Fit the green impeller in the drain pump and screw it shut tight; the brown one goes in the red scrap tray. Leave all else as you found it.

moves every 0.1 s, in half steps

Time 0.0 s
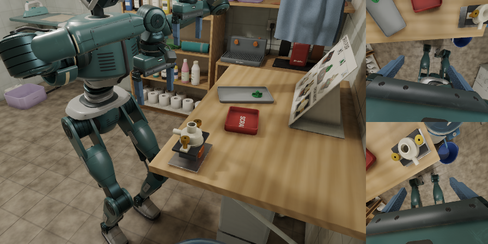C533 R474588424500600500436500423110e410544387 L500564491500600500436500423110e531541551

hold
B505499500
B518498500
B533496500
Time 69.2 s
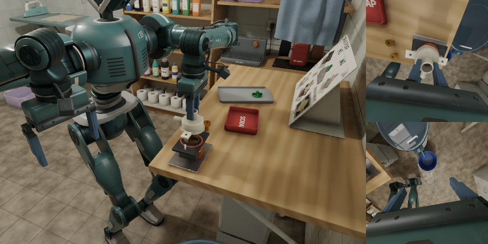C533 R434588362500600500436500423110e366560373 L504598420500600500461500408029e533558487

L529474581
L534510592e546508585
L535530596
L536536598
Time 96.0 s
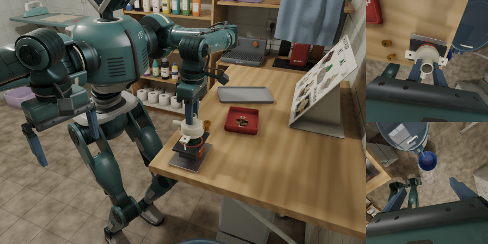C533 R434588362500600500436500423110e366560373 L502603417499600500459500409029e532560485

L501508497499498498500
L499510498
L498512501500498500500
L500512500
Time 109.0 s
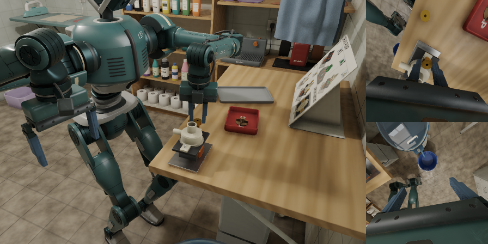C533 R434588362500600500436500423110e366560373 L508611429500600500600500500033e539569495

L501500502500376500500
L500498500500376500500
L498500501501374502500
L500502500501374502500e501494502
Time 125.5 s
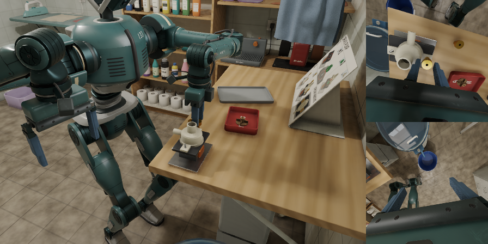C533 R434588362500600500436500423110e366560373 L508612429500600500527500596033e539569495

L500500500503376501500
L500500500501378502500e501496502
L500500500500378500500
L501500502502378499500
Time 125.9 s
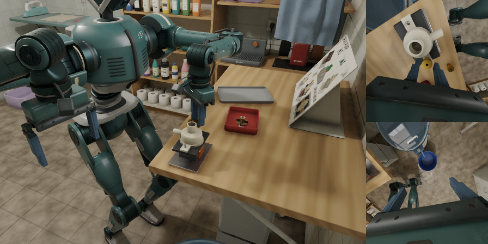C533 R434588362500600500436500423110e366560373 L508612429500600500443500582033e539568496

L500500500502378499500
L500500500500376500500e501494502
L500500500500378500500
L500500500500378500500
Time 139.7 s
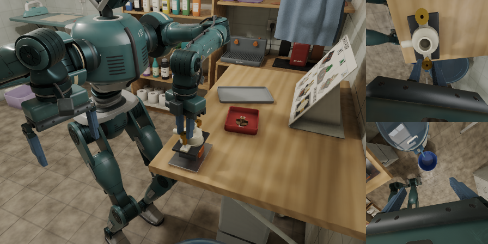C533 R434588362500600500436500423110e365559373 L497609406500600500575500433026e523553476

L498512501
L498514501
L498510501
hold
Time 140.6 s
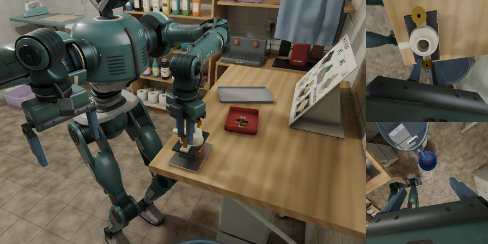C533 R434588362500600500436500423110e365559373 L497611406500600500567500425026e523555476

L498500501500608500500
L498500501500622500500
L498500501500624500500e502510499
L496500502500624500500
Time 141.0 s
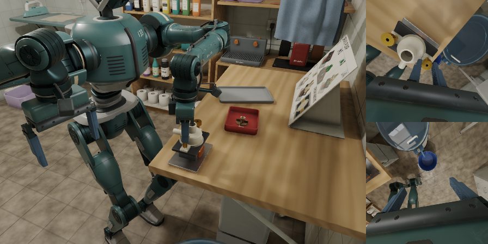C533 R434588362500600500436500423110e365559373 L497611406500600500488500401026e524556476

L497500503500624500500
L499500503500626500500e502506499
L499500503502624499500
L502500504502624499500
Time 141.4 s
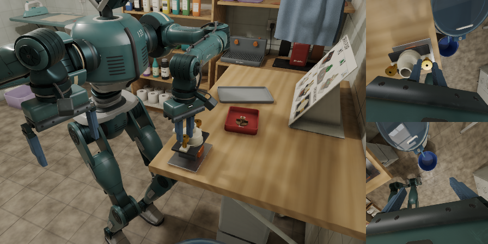C533 R434588362500600500436500423110e365559373 L497611406500600500416500445026e524558476

L502500504502624499500
L502500504502624499500e499502498
L502500504502624499500
L503500503502624499500
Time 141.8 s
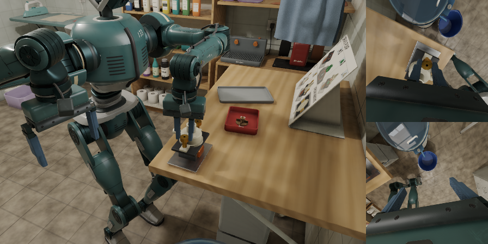C533 R434588362500600500436500423110e365559373 L497611406499600500405500530026e524559476

L503500503502624499500
L503500503501624497500e501502502
L503498503499624498500
L505498502499624498500
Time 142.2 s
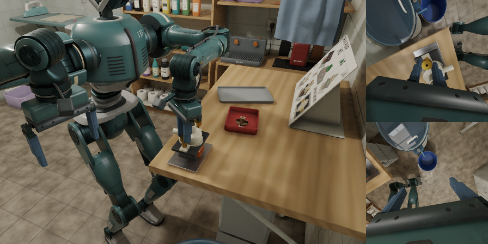C533 R434588362500600500436500423110e365559373 L497611406499600500462500592026e524561476

L505498502499624498500e503502501
L504500500499624498500
L504498500499624498500
L504498500499622498500e500502500
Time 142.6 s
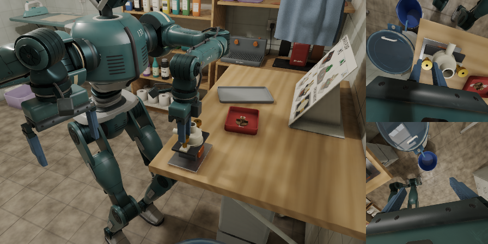C533 R434588362500600500436500423110e365558374 L497611406499600501547500588026e524562475

L504498500499622498500
L502498499499624498500
L502498499499624498500e500500500
L502498499500622500500
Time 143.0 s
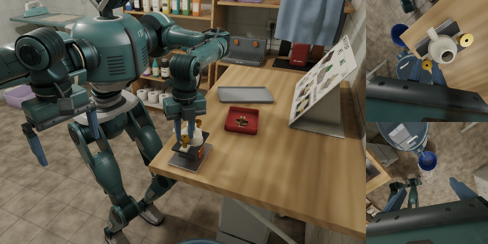C533 R434588362500600500436500423110e365559373 L497611406500600500598500520026e524563475

L502498499500596500500
L502498499500550500500
hold
hold
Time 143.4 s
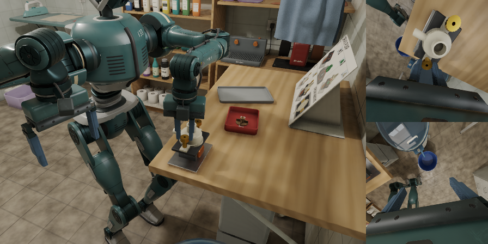C533 R434588362500600500436500423110e365559373 L497611406500600501599500487026e524563475

hold
L502498499497450499515e500490500
L502498499497400499507
L502500499500374500500
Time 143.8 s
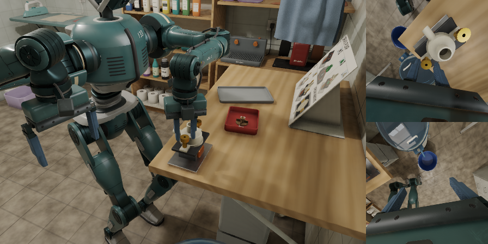C533 R434588362500600500436500423110e365559373 L497611406500600500595500531033e524562476

L498500501501372502500e500498500
L498500501500374500500
L498500501500374500500e501494502
L500502500500374500500
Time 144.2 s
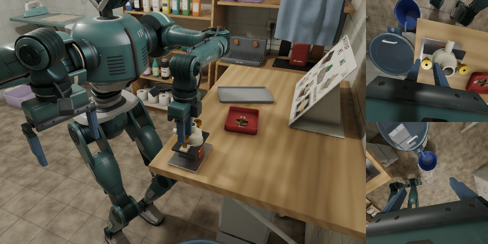C533 R434588362500600500436500423110e365559373 L497611406500600500534500594033e524562476

L500500500500374500500e500494500
L500500500500374500500
L500500500500374500500e498490501
L500502500500374500500
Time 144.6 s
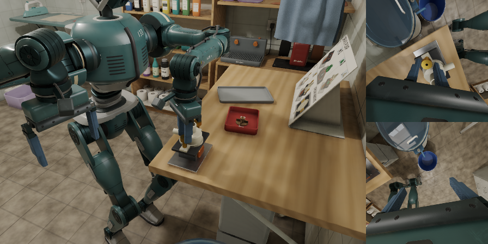C533 R434588362500600500436500423110e365559374 L497611406500600500448500585033e524561476

L500498500500374500500
L500498500498374501500e499490498
L500500500500374500500
L500500500500376500500
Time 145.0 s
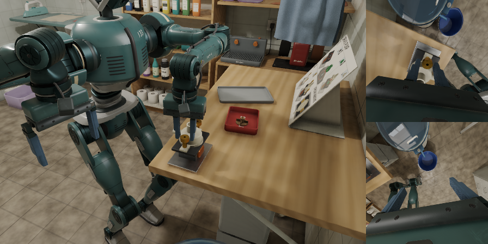C533 R434588362500600500436500423110e365559373 L497611406500600500401500512033e524559476

L500502500500376500500
L500500500498374501500e501492502
L501500502498372501500
L501500502500374500500
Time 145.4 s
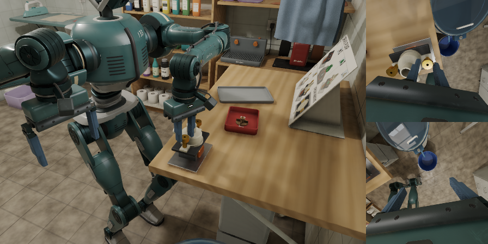C533 R434588362500600500436500423110e365559373 L497611406500600500429500430033e524558476

L500500500501376502500e498490501
L499500498500374500500
L500500500500374500496
L500500500500374500500e499488503
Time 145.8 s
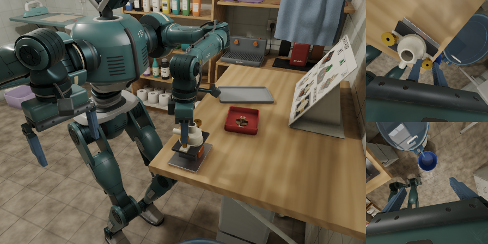C533 R434588362500600500436500423110e365559373 L497611406500600501510501400029e523557476

L503500501498390501488
L500500500498474501500
L501500502500566500500
L500500500502616499500e499508498
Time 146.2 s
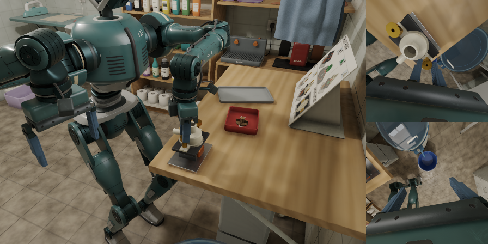C533 R434588362500600500436500423110e365559373 L497611406500600500511500401025e524556476

L501500502500626500500
L501500502500628500490
L501500502502626499500e500506500
L499500503502626499500
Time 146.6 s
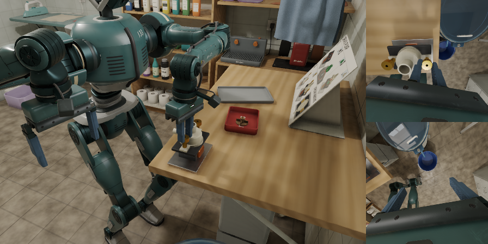C533 R434588362500600500436500423110e365559373 L497611406500600500429500429025e524558476

L499500503502626499500
L502500504502628499500e500504500
L502500504499626498500
L502500504499626498500
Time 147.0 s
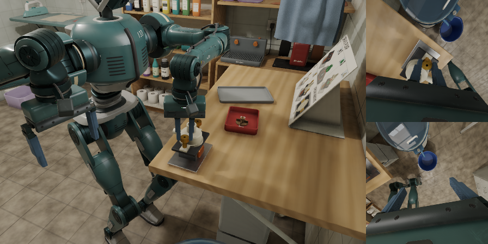C533 R434588362500600500436500423110e365559373 L497611406500600499401500512025e524559476

L502500504502626499500
L502500504501626497500e498500496
L502500504501626497500
L503500503501628497500
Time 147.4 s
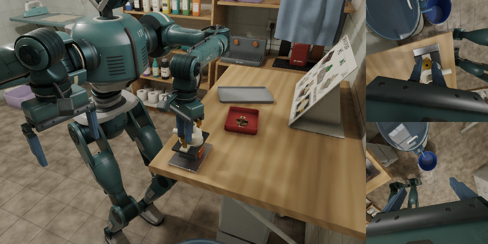C533 R434588362500600500436500423110e365559373 L497611406499600500447500585025e524560476

L503500503501626497500
L503500503501626497500e500502500
L503500501501626497500
L503500501499626498500
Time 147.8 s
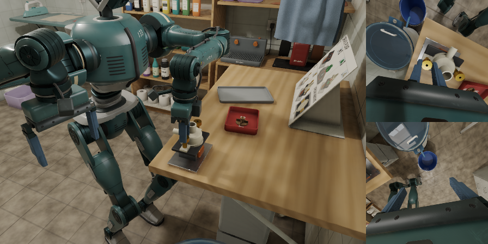C533 R434588362500600500436500423110e365559373 L497611406500600500534500594025e524562475

L503500501499626498500e499500498
L503500501499626498500
L502500499500626500500
L502500499500626500500e499500498
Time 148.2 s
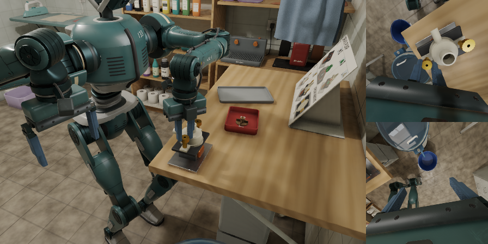C533 R434588362500600500436500423110e365559373 L497612406500600500595500532025e524563476

L502500499499618498500
L502500499499576498500
L500500500500530500500
hold
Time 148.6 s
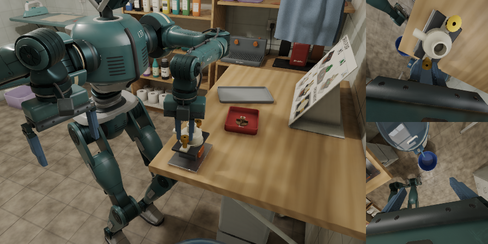C533 R434588362500600500436500423110e365559373 L497612406500600500599500488025e524563476

hold
L500500500500450500514
L500500500500400500509
L500500500500376500500e500494500
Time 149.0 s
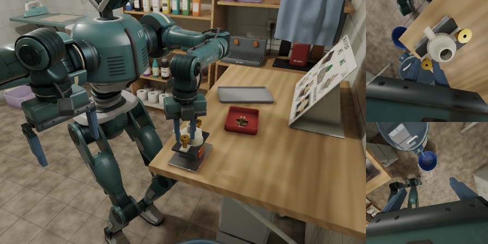C533 R434588362500600500436500423110e365559373 L497612406500600500595500532034e524563476

L500500500500376500500
L500500500500374500500
L500500500500374500500e501496502
L500500500500374500500
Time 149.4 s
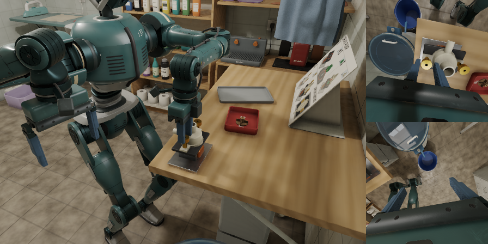C533 R434588362500600500436500423110e365559374 L497611406500600500534500594034e524562476

L500500500500374500500e497490499
L500500500500374500500
L500498500500376500500
L500498500500374500500
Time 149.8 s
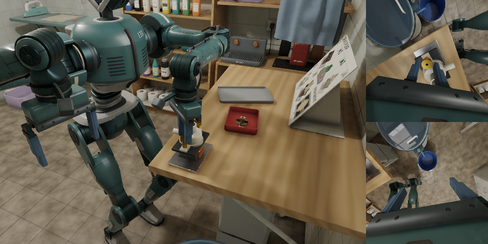C533 R434588362500600500436500423110e365559373 L497611406500600500448500585034e524561476

L500502500500374500500e501494502
L500502500500374500500
L500500500500374500500e499488503
L500500500498374501500
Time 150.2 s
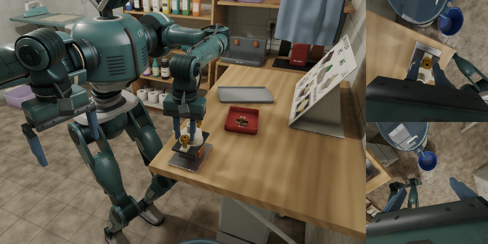C533 R434588362500600500436500423110e365559374 L497612406500600500401500512034e524560476

L500498500498374501500
L500498500501376502500
L500500500501374502500e497488499
L500502500500374500500
